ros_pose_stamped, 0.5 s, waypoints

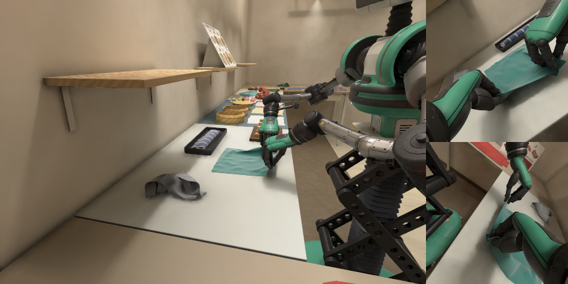R 371 -65 48, -7 0 -100, 4 100 0, 0, tips 14 41 124, 23 52 126, 3 50 126, -13 47 122, -27 49 110. L 374 99 57, 12 -19 -97, -98 14 -15, 0, tips 15 -39 125, 20 -50 125, 4 -48 126, -13 -47 122, -28 -48 109. Base. Camera 377 911 406, 25 -91 -33, -97 -26 0
right_pose: {position: {x: 0.3714, y: -0.0650, z: 0.0477}, orientation: {x: -0.019, y: -0.999, z: 0.000, w: 0.037}}
right_gripper: {position: 0.0000}
right_thumb: {thumb_x: 0.0145, thumb_y: 0.0409, thumb_z: 0.1243}
right_index: {index_x: 0.0233, index_y: 0.0517, index_z: 0.1261}
right_middle: {middle_x: 0.0030, middle_y: 0.0501, middle_z: 0.1255}
right_ring: {ring_x: -0.0126, ring_y: 0.0471, ring_z: 0.1215}
right_little: {little_x: -0.0272, little_y: 0.0492, little_z: 0.1097}
left_pose: {position: {x: 0.3741, y: 0.0989, z: 0.0568}, orientation: {x: 0.647, y: -0.754, z: 0.113, w: 0.016}}
left_gripper: {position: 0.0000}
left_thumb: {thumb_x: 0.0150, thumb_y: -0.0386, thumb_z: 0.1254}
left_index: {index_x: 0.0195, index_y: -0.0497, index_z: 0.1253}
left_middle: {middle_x: 0.0044, middle_y: -0.0479, middle_z: 0.1256}
left_ring: {ring_x: -0.0128, ring_y: -0.0473, ring_z: 0.1217}
left_little: {little_x: -0.0277, little_y: -0.0485, little_z: 0.1095}
base: {forward: 0.0000, left: 0.0000, turn_left: 0.000}

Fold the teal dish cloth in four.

right_pose: {position: {x: 0.3676, y: -0.0649, z: 0.0440}, orientation: {x: -0.014, y: -0.999, z: -0.001, w: 0.034}}
right_thumb: {thumb_x: 0.0171, thumb_y: 0.0606, thumb_z: 0.1161}
right_index: {index_x: 0.0198, index_y: 0.0385, index_z: 0.1207}
right_middle: {middle_x: 0.0045, middle_y: 0.0451, middle_z: 0.1224}
right_ring: {ring_x: -0.0125, ring_y: 0.0466, ring_z: 0.1212}
right_little: {little_x: -0.0271, little_y: 0.0492, little_z: 0.1097}
left_pose: {position: {x: 0.3706, y: 0.0992, z: 0.0522}, orientation: {x: 0.648, y: -0.754, z: 0.107, w: 0.018}}
left_thumb: {thumb_x: 0.0179, thumb_y: -0.0656, thumb_z: 0.1145}
left_index: {index_x: 0.0193, index_y: -0.0355, index_z: 0.1197}
left_middle: {middle_x: 0.0048, middle_y: -0.0409, middle_z: 0.1220}
left_ring: {ring_x: -0.0128, ring_y: -0.0478, ring_z: 0.1217}
left_little: {little_x: -0.0277, little_y: -0.0484, little_z: 0.1095}
base: {forward: 0.0001, left: 0.0000, turn_left: 0.000}
